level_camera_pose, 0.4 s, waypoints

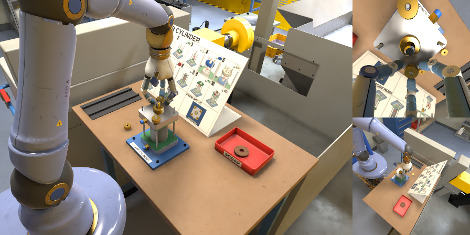R -38 484 684, 0 100 0, -80 0 60, 34, tips 0 -25 147, 22 12 146, -22 13 147. Base. Camera 646, 2 64 77, 100 -3 0
R491621421500600500420500560034t500500500i500500500m500500500 B500500500

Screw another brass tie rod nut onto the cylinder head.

R490621421500600500400500508034
